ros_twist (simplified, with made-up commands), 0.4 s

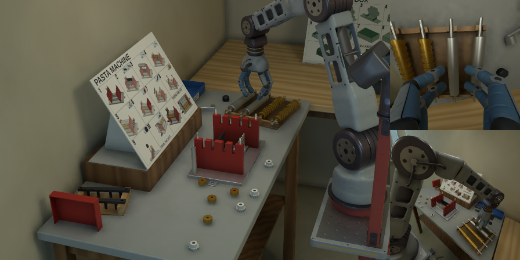R 728 -321 70, 0 -1 -100, 97 -24 0, 36, tips 19 -26 146, 18 26 146, -18 26 146, -18 -26 147. Base. Camera 191 1615 976, 33 -82 -46, -94 -35 -5

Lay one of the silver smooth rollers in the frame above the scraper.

twist: {linear: {x: -0.002, y: 0.002, z: -0.014}, angular: {x: 0.00, y: 0.00, z: 0.00}}
gripper: {position: 0.037}
thumb: {thumb_x: 0.000, thumb_y: 0.000, thumb_z: 0.000}
index: {index_x: 0.000, index_y: 0.000, index_z: 0.000}
middle: {middle_x: 0.000, middle_y: 0.000, middle_z: 0.000}
ring: {ring_x: 0.000, ring_y: 0.000, ring_z: 0.000}
cmd_vel: {linear: {x: 0.000, y: 0.000}, angular: {z: 0.000}}
